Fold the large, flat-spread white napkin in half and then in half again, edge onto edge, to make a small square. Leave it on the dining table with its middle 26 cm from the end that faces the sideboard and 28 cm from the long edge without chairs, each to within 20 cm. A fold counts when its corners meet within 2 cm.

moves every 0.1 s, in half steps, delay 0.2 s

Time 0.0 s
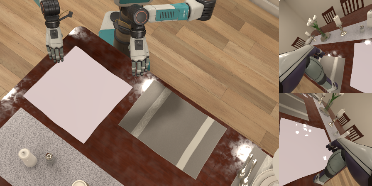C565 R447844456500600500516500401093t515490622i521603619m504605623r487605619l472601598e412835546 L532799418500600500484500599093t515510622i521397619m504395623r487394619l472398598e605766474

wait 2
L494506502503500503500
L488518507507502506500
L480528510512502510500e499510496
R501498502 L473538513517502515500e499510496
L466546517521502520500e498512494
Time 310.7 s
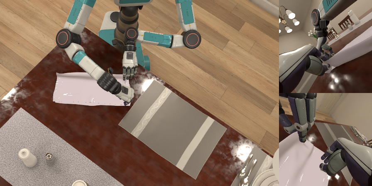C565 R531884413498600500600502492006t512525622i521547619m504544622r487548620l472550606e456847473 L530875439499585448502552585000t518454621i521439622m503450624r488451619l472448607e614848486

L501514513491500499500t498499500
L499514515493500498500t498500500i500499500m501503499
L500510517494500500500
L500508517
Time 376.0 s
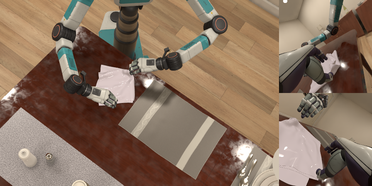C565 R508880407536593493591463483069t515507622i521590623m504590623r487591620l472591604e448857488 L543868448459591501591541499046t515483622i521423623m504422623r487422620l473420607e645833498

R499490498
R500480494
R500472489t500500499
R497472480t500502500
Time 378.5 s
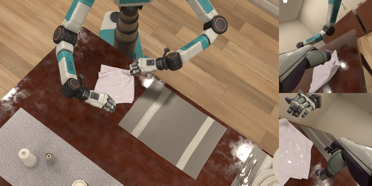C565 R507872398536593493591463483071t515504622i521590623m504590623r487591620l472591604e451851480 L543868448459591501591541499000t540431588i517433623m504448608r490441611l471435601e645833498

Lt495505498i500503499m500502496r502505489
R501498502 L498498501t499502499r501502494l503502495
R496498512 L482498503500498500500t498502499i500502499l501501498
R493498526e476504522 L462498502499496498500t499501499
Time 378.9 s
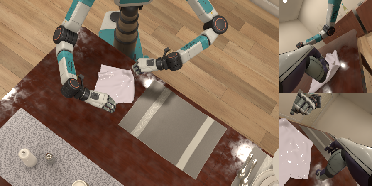C565 R507872398536593493591463483071t515504622i521590623m504590623r487591620l472591604e451851480 L543868448459591501591541499000t523454582i517449620m506463587r491468579l480468573e645833498

R489500538 L443496503499494498500t498500498i500501500
R488500546 L429496504499492498500
R488502546 L418502504499490498500i500501500
R488504546 L412506504501488497500i500501500e450490455
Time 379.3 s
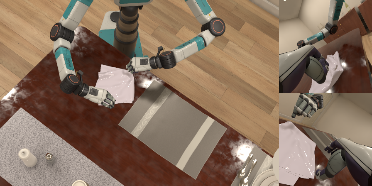C565 R505872404536593492591463483071t515504622i521590623m504590623r487591620l472591604e447852484 L534868448460592500592540502000t521455580i518450619m506464587r491468578l480468571e641833494

R489508543 L412508504500486496500i500499500
R491510538 L414512505499486496500
R497514531 L422514504499486498500
R498520522 L437516503499486498500
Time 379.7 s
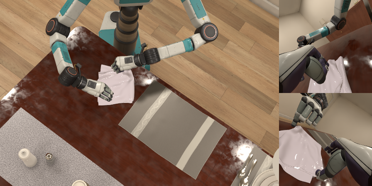C565 R502874414536593492591463483071t515504622i521590623m504590623r487591620l472591604e440855493 L514870449463593497592537511000t521455580i518450619m506464587r491468578l480468571e630832485

R498522516 L456516502499488496500i500501500
R500522511 L473514502499488496500
R501518504 L485512501499490498500
R498514501 L494508502
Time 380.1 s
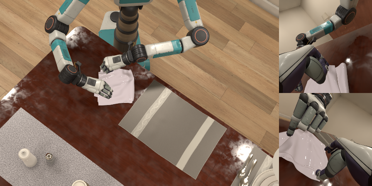C565 R502878418536593493591463483071t515504622i521590623m504590623r487591620l472591604e438857498 L503873449465594494592535518000t521455580i518450619m506464587r491468578l480468571e619834480

L498502501
Rt499500500
hold
hold
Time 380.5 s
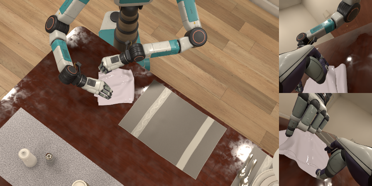C565 R502880419536593493591463482069t516506622i521590623m504590623r487591620l472591604e438857499 L501875449467594492591534522000t521455580i518450619m506464587r491468578l480468571e617837480

R503502501t499498500
hold
L501504497
Rt499498500 L499514492
L498524490
Rt499498500 L497530493
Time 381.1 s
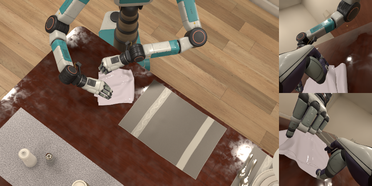C565 R502880419536593493591463482070t515506622i521590623m504590623r487591620l472591604e438857499 L501876449467594492591534522000t521455580i518450619m506464587r491468578l480468571e617837480

L498530494
Rt499498500 L499526496
L499518498
L500512500
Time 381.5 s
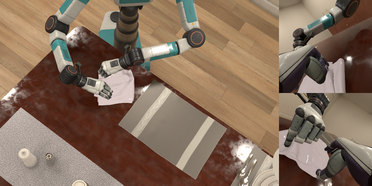C565 R502880419536593493591463483070t515505622i521590623m504590623r487591620l472591604e438857499 L500882447467594492591534522000t521455580i518450619m506464587r491468578l480468571e615839481

Rt499498500 L500506500
L500502500
L501500502
R500502500t499497500 L501500508
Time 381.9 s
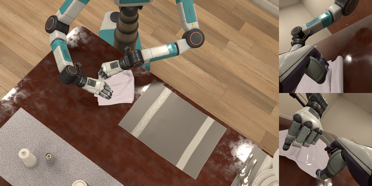C565 R502880419536593493591463482070t515505622i521590623m504590623r487591620l472591604e438857499 L500885447466594492591535522000t521455580i518450619m506464587r491468578l480468571e615840481

L502500512
L504500516
Rt500497500 L505500518
L505500518
